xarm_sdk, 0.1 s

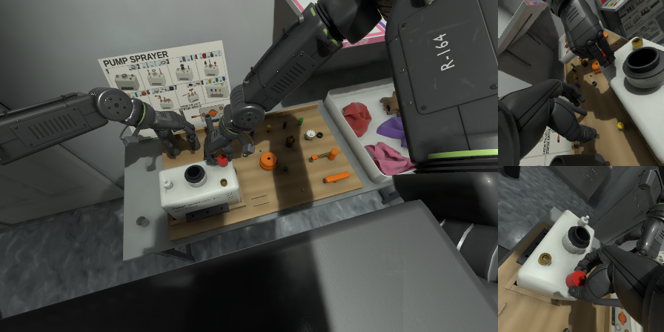R 420 -21 185, -2 -14 -99, 20 97 -14, 23, tips 13 22 104, 20 58 105, 6 58 105, -8 36 47, -18 35 43. L 511 88 192, 0 0 -100, -18 98 0, 49, tips 12 -8 104, 20 -69 105, 5 -70 105, -8 -34 55, -18 -33 50. Base. Head -15 61. Camera 117 -16 682, 46 -13 -88, -26 -97 0
right.set_servo_cartesian([420.2, -20.7, 185.3, -172.0, 0.2, 168.5])
right.set_gripper_position(247)
right.move_thumb(13.5, 21.7, 104.4)
right.move_index(20.5, 57.9, 105.1)
right.move_middle(5.6, 57.5, 104.9)
right.move_ring(-8.1, 35.5, 46.9)
right.move_little(-18.4, 34.5, 42.9)
left.set_servo_cartesian([511.1, 88.2, 191.8, -179.9, -0.1, -169.7])
left.set_gripper_position(516)
left.move_thumb(12.2, -8.1, 104.4)
left.move_index(20.4, -69.4, 105.0)
left.move_middle(5.5, -69.7, 104.9)
left.move_ring(-8.4, -33.9, 55.3)
left.move_little(-18.0, -33.0, 50.1)
base.move(0.0, 0.0, 0.0)
head.move(-15.1, 61.2)

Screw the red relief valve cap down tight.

right.set_servo_cartesian([419.1, -20.0, 184.9, -171.8, -0.1, 158.0])
right.set_gripper_position(89)
right.move_thumb(14.2, 39.8, 98.8)
right.move_index(19.0, 49.1, 102.4)
right.move_middle(5.1, 49.2, 102.0)
right.move_ring(-8.2, 35.3, 47.0)
right.move_little(-18.1, 34.6, 42.8)
left.set_servo_cartesian([511.1, 88.9, 191.7, -179.9, 0.0, -169.7])
left.set_gripper_position(518)
left.move_thumb(12.4, -8.0, 104.3)
left.move_index(20.4, -69.6, 105.0)
left.move_middle(5.5, -69.8, 104.9)
left.move_ring(-8.6, -33.6, 55.0)
left.move_little(-17.4, -33.2, 49.5)
base.move(0.0, 0.1, 0.0)
